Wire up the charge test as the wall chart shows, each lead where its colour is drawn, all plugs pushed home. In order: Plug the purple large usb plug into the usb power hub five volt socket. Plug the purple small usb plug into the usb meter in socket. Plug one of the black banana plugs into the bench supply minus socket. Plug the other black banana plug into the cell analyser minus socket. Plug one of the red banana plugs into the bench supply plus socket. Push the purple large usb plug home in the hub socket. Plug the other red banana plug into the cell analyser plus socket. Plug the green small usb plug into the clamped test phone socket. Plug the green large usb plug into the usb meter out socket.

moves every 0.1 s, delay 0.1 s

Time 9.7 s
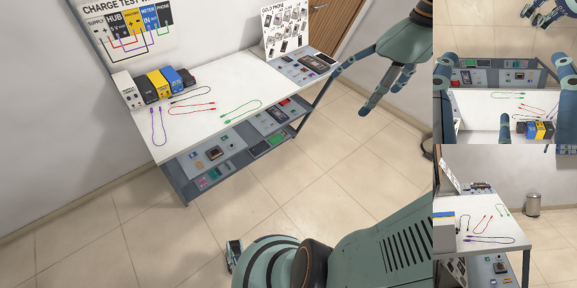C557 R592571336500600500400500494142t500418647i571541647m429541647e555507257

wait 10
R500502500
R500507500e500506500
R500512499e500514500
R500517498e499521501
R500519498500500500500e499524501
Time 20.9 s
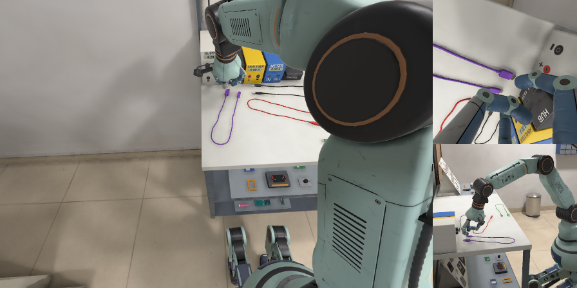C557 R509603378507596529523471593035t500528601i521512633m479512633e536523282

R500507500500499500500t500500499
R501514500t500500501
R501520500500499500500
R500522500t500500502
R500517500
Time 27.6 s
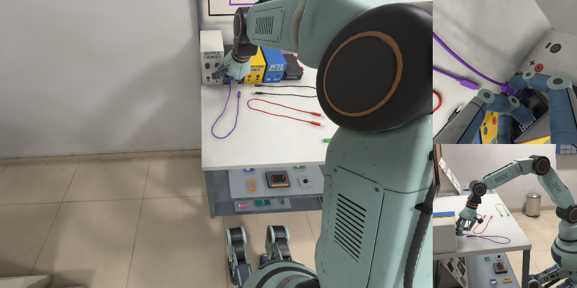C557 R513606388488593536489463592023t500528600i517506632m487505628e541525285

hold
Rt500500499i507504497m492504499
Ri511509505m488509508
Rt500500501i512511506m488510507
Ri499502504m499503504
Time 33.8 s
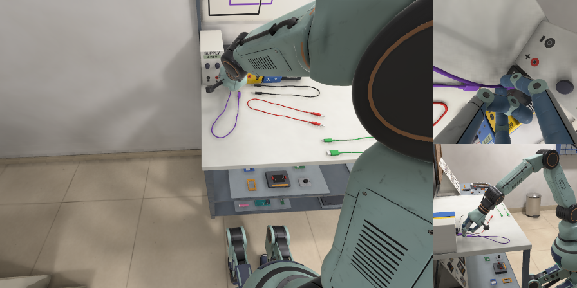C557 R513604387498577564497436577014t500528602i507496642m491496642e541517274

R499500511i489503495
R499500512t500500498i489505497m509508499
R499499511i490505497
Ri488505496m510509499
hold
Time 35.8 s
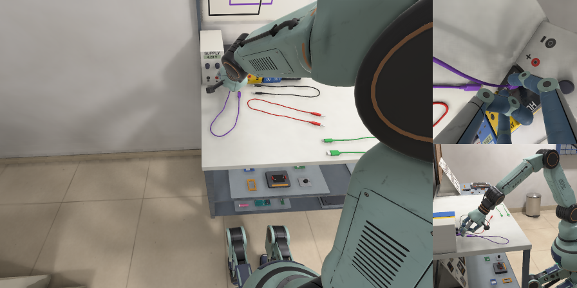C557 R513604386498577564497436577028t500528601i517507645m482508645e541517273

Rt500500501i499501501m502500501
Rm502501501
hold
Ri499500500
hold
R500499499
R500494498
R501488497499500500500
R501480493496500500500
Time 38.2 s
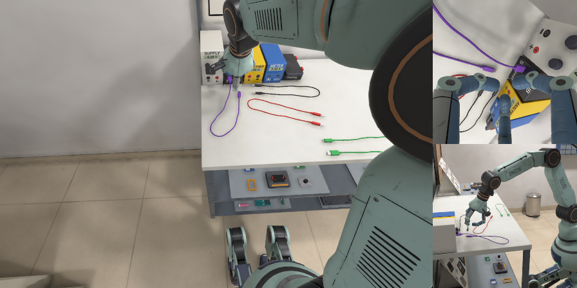C557 R517594377504591541509459591026t500480633i519511632m482511633e542516272

R507520496491508501500t500499499
R505518497494506501500
R504512497496504501500
R502506498498502500500
hold
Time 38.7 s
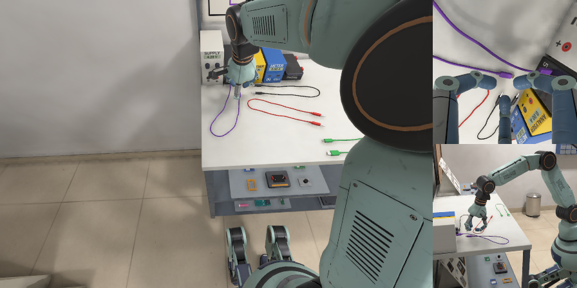C557 R520603375506596529521470593028t500478632i519511632m481511632e541519277

R500500500
hold
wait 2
Rt500509506
Rt500512503
Rt500518493
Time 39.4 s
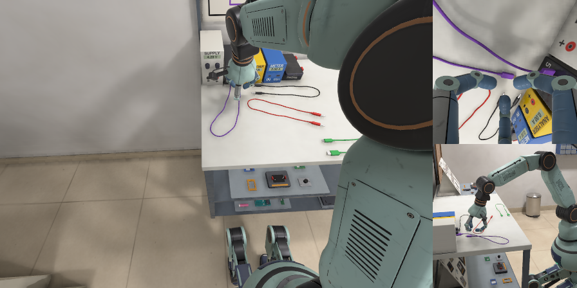C557 R520603375506596529521471593025t500482636i519511632m481511632e541519277

Rt500520489
Rt500519487
Rt500518486
Rt500516484
Rt500515484
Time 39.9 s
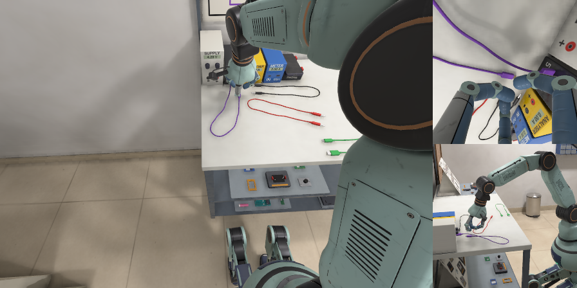C557 R520603375506596529521471593021t500512619i519511632m481511632e541519277

Rt500513485
Rt500509489
Rt500504494
hold
R500501500t500500498
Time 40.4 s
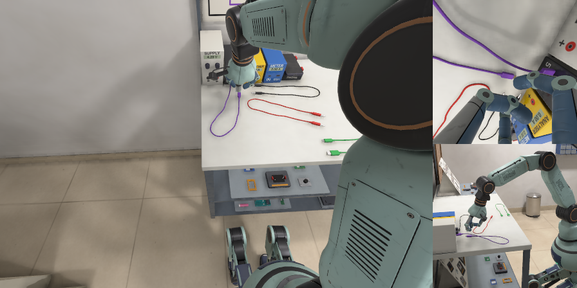C557 R520603375506596529521471593031t500527601i519511632m481511632e541519277

R501506501500496500500t500500499
R503511502500492500500t500500501
R504517502500489500500
R504522501500489500500
R502518500500493500500t500501502
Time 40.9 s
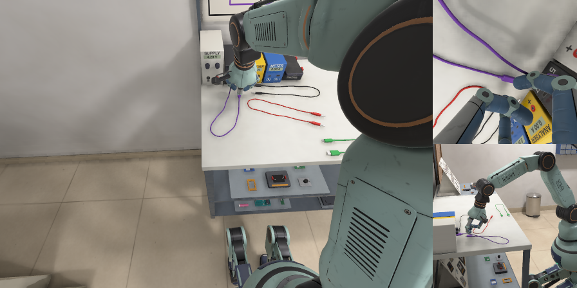C557 R521609375503596529509471595032t500528601i519511632m481511632e542520279

R501511500
R500505500
R500502500
hold
hold
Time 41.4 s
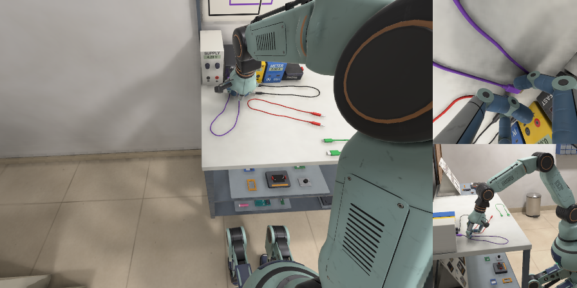C557 R522613375502596529506471595033t500529602i519512632m481511632e542521279

R500501500
R499502500
hold
hold
hold
Ri496497501m504497501
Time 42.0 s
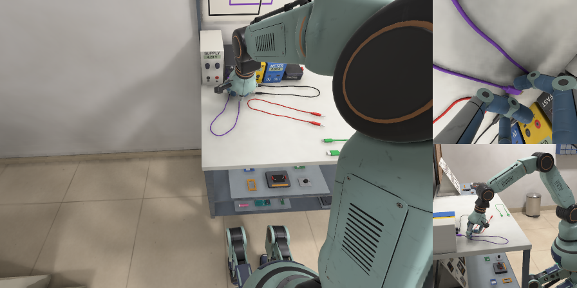C557 R521614375502596529506471595033t500529602i519512632m481511632e542521279

Ri495496499m506497499
Ri492495495m508495495
Ri492495495m508496495
Ri493496494m507496494
Ri492496494m508497494
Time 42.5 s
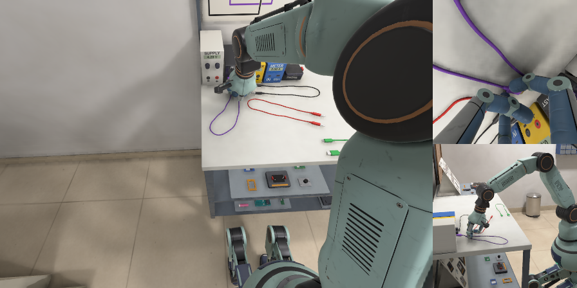C557 R521614375502596529506471595023t500529603i514507630m487506630e542521279

Rt500499498
Rt500499499i492498495
Rt500499499
Rt500499498
hold
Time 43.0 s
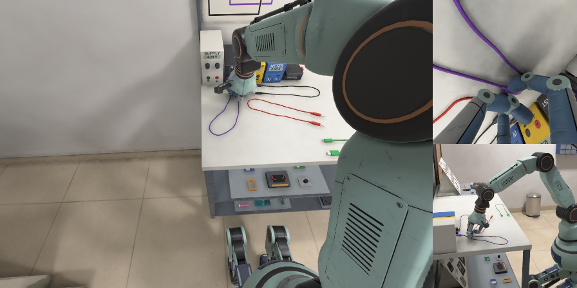C557 R521614375502596529506471595021t500527600i514506629m487504629e542521279

hold
R500495500
R500490500
R500488499
R500489499
hold
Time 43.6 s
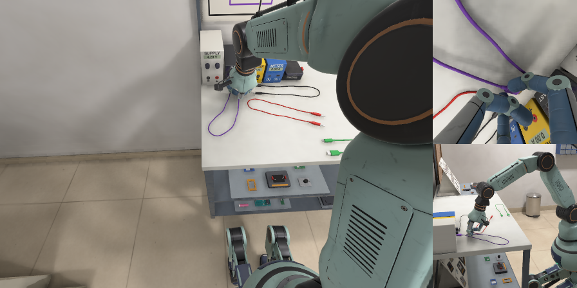C557 R521610375502596529506471595021t500527599i514506629m487504629e542520278

R500498500
hold
hold
R503496499
R508493499
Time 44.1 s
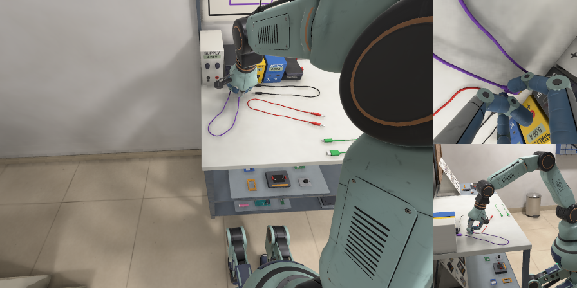C557 R522608375502596529506471595021t500527599i514506629m487504629e542519277

R516492497500499500500
R524493495501498500500
R533494492502498500500
R539496491503498500500
R541498494505499500500
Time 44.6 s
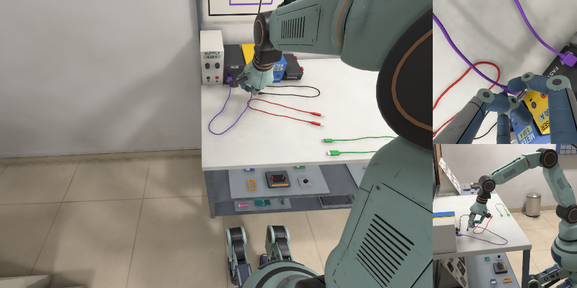C557 R534605372501595531503469595021t500527599i514506629m487504628e546516273

R541500499505499500500
R535503511504495499500
R526505523504490499500
R513505528503490500500
R503503525502494500500
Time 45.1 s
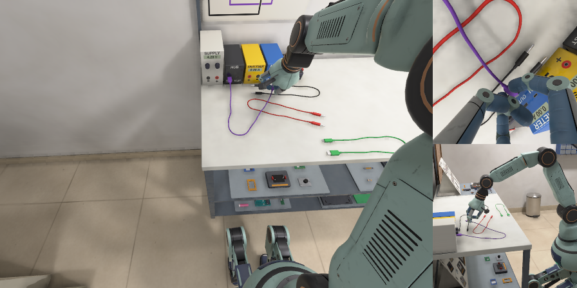C557 R552606378497592539493461592020t500527599i513507629m488502628e551515271

R499501519
R498501514501499500500
hold
R499500502
hold
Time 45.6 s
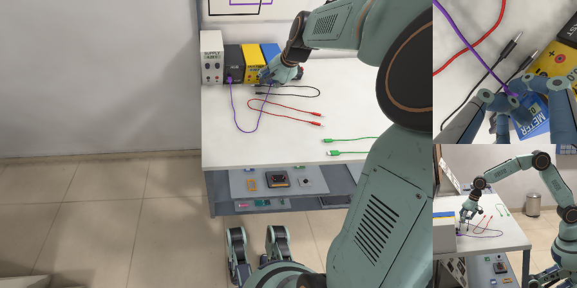C557 R552606386495591540490460591020t500527599i513507629m488502628e551520279

hold
R500500500501498499500
R499500500502495498500
R498501500502494497500
R498501500503493497500
R498501500503493497500
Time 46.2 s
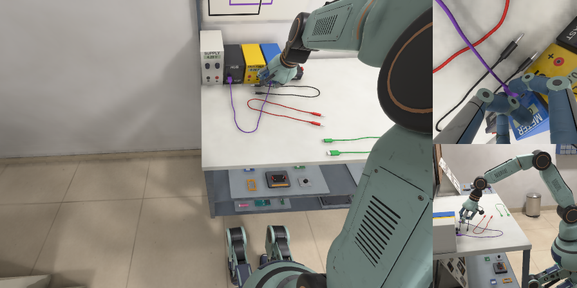C557 R551607386495591542482458589020t500527599i513507629m488502628e551519278

R498500500502494497500
R499500500
hold
hold
hold
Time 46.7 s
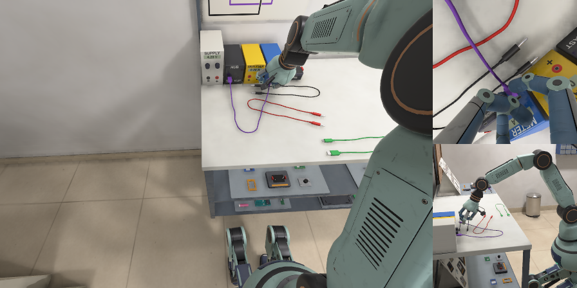C557 R551607386495590544474456586020t500527599i513507629m488502628e551519277

R501501503
R501502505
R502502506t500501501
R502501506
R501500505t500501502
R500500503
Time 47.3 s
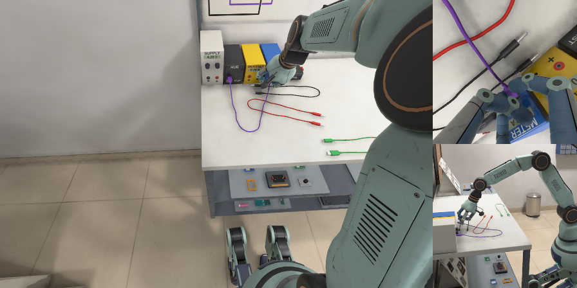C557 R552607388495590544474456586021t500528600i513507629m488502628e551520279

R500501502
R501501502
R501501503
R500500503
hold
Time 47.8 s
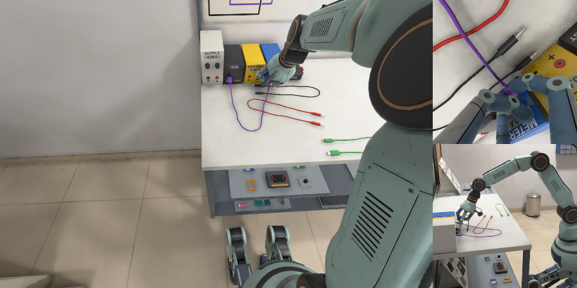C557 R552608390495590544474456586021t500528601i513507629m488502627e551521281

R500500501
hold
hold
hold
R499500496
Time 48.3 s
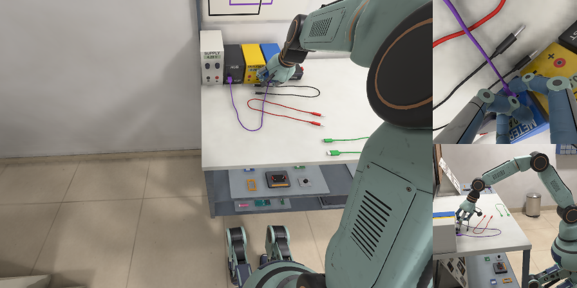C557 R552608390495590544474456586020t500528601i513507630m490501625e551521281

R498501493
R497499493
R496498494
R497498496
hold
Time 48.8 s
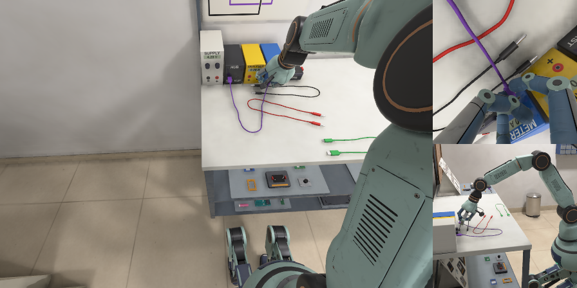C557 R551607388495590544474456586019t500528601i514507630m491501625e551520279

hold
hold
R501500501500500503500
R502500503501499505500
R502500505501499505500
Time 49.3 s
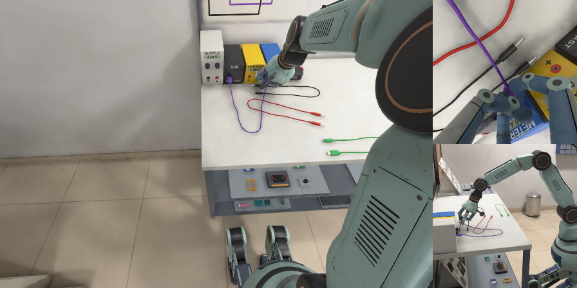C557 R551607387493589544476455586019t500528601i514507631m492501624e552520279

R501499505501500504500
R501500504501500503500
R501501503
R500501502
R500501502
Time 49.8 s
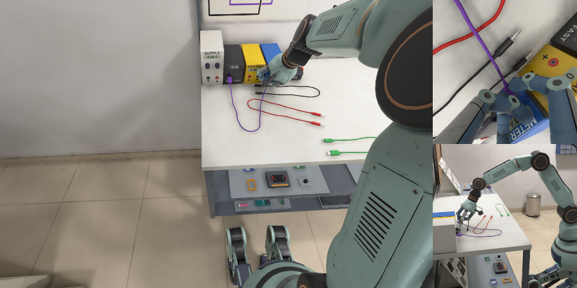C557 R551607390488588546477453585019t500528601i514507631m492502624e552521280

R500500503
R500500503
hold
R500500500
hold
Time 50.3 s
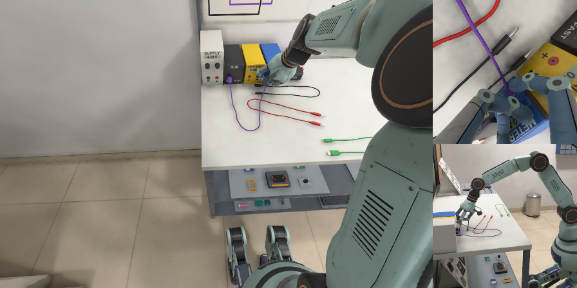C557 R551607391488588546477453585018t500528601i514507631m493501623e553521281

hold
R499499493
R499498486
R503498481498502499500
R507499480496503499500
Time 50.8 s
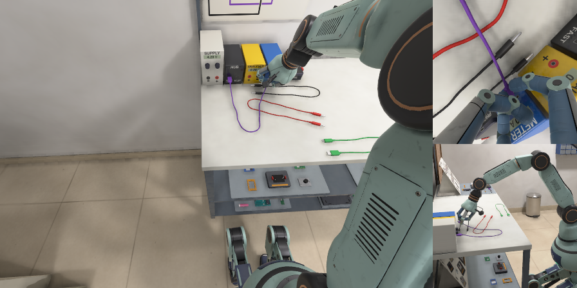C557 R551607387488588546478453585018t500528601i514507631m493501623e552519277

R511500480495504499500
R513500481495504499500
R513501481495504499500
R514501482495505499500
R514503481494505498500
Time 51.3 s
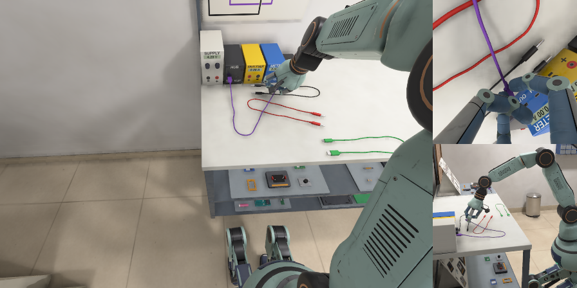C557 R557607376493592539484460590018t500528601i514507631m493501623e553515271

R513505482494505498500
R509509488496503499500
R505514493497502500500
R502513497
R501509500
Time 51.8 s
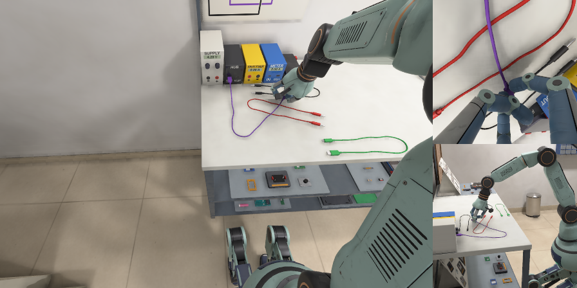C557 R562612369496595532489468594018t500528601i514507631m493501623e553515271

hold
hold
hold
Ri496498497m501501501
Ri501500500m500500501
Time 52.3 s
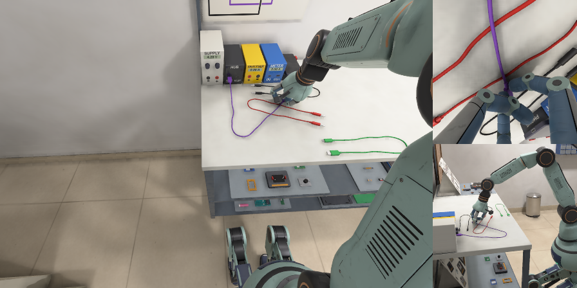C557 R562613369496595532489468594017t500528601i513507631m494501622e553515272

Rt500498501i502501500m498501500
Rt500496502i504502500m496502501
Rt500485513i509506501m489507504
Rt500466523i509506501m488509506
R500494500500501500500t500464524i504503501m492507506
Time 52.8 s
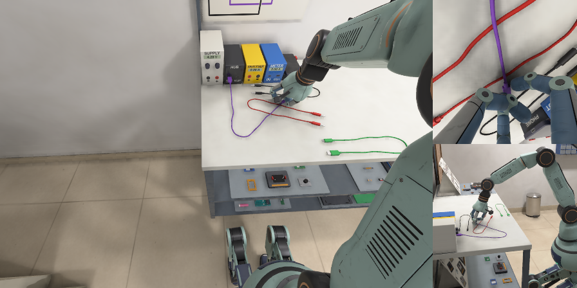C557 R562613369496595532489468594020t500523605i518510631m489503624e553515272

R500489499500503500500t500474515i499499501m497503505
R499488499500509500500t500482509i496498501m500501504
R499490499500515500500t500489505m500501503
R499492499499518500500t500493503m500501501
R498493499499518500500t500496501
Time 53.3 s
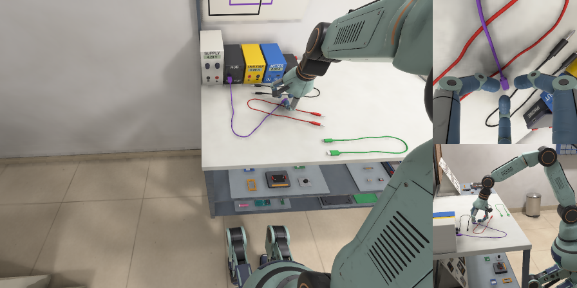C557 R562609369500595532501468595025t500482631i519511633m481510632e553514269

R498495500500518500500
R499495500500518500500
R498495499499518500500
R498495499499518500500
R498495499499518500500
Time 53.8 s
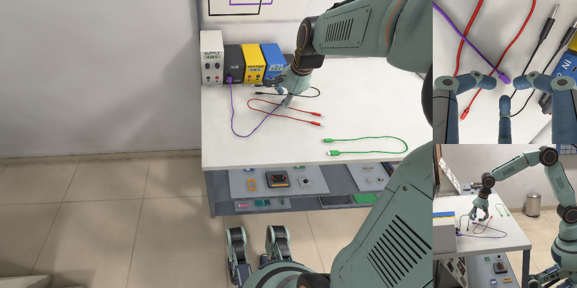C557 R562606368511595529533469589027t500478632i519511633m481511632e551514269

R498495500499517500500
R498496500500514500500
R498498500500510500500
hold
R500500500
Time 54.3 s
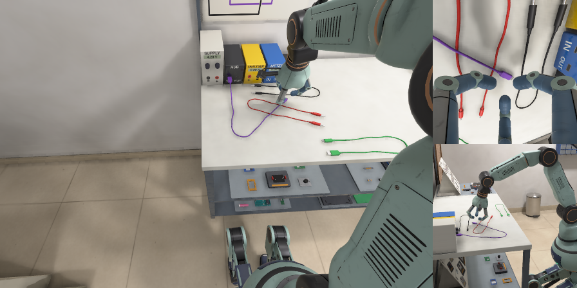C557 R561603368518595524557470576027t500478632i519511633m481511632e550515271

hold
hold
Rt500509505
Rt500511504
Rt500517495
Rt500520489
